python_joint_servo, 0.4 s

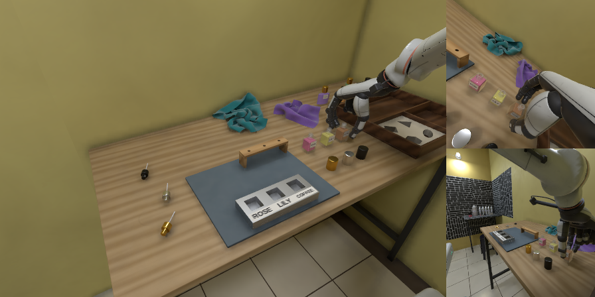R joints 39 27 94 30 44 -82, 635 -327 48, 0 0 -100, 100 5 0, 54, tips 21 29 177, 34 104 178, 9 104 178, -14 57 91, -31 56 82. Torso joints 417. Camera 112 348 513, 75 -33 -58, -42 -91 -3
arm.servo_j([0.679, 0.466, 1.642, 0.531, 0.763, -1.434])
arm.gripper.move(0.054)
arm.move_thumb(0.021, 0.029, 0.177)
arm.move_index(0.034, 0.104, 0.178)
arm.move_middle(0.009, 0.104, 0.178)
arm.move_ring(-0.014, 0.057, 0.091)
arm.move_little(-0.031, 0.056, 0.082)
torso.move(0.417)

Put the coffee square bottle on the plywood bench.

arm.servo_j([0.679, 0.461, 1.638, 0.523, 0.769, -1.427])
arm.gripper.move(0.057)
arm.move_thumb(0.021, 0.027, 0.177)
arm.move_index(0.034, 0.106, 0.178)
arm.move_middle(0.009, 0.107, 0.178)
arm.move_ring(-0.014, 0.057, 0.094)
arm.move_little(-0.030, 0.056, 0.085)
